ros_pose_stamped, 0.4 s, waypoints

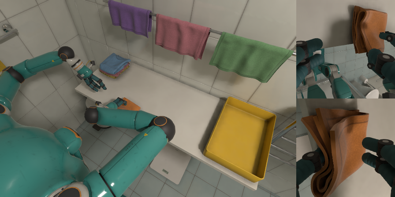R 451 27 913, 69 11 -71, 72 -2 70, 44, tips 0 -31 146, 12 29 146, -12 30 147. L 462 176 976, 14 -54 -83, 5 -83 55, 60, tips 0 39 146, 12 -38 147, -12 -38 147. Base. Camera 129 -408 1667, 48 37 -79, 58 -81 -2
right_pose: {position: {x: 0.4509, y: 0.0275, z: 0.9130}, orientation: {x: 0.646, y: 0.663, z: 0.304, w: 0.226}}
right_gripper: {position: 0.0435}
right_thumb: {thumb_x: 0.0000, thumb_y: -0.0311, thumb_z: 0.1456}
right_index: {index_x: 0.0115, index_y: 0.0294, index_z: 0.1463}
right_middle: {middle_x: -0.0115, middle_y: 0.0297, middle_z: 0.1466}
left_pose: {position: {x: 0.4619, y: 0.1757, z: 0.9757}, orientation: {x: 0.955, y: 0.044, z: 0.062, w: 0.286}}
left_gripper: {position: 0.0598}
left_thumb: {thumb_x: 0.0000, thumb_y: 0.0391, thumb_z: 0.1457}
left_index: {index_x: 0.0115, index_y: -0.0378, index_z: 0.1467}
left_middle: {middle_x: -0.0115, middle_y: -0.0377, middle_z: 0.1470}
base: {forward: 0.0000, left: 0.0000, turn_left: 0.000}

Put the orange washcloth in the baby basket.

right_pose: {position: {x: 0.4452, y: 0.0281, z: 0.9074}, orientation: {x: 0.646, y: 0.663, z: 0.304, w: 0.226}}
right_gripper: {position: 0.0263}
right_thumb: {thumb_x: 0.0000, thumb_y: -0.0211, thumb_z: 0.1455}
right_index: {index_x: 0.0115, index_y: 0.0206, index_z: 0.1462}
right_middle: {middle_x: -0.0115, middle_y: 0.0198, middle_z: 0.1465}
left_pose: {position: {x: 0.4620, y: 0.1758, z: 0.9756}, orientation: {x: 0.955, y: 0.044, z: 0.061, w: 0.285}}
left_gripper: {position: 0.0602}
left_thumb: {thumb_x: 0.0000, thumb_y: 0.0395, thumb_z: 0.1457}
left_index: {index_x: 0.0115, index_y: -0.0373, index_z: 0.1467}
left_middle: {middle_x: -0.0115, middle_y: -0.0381, middle_z: 0.1470}
base: {forward: 0.0001, left: 0.0000, turn_left: 0.000}
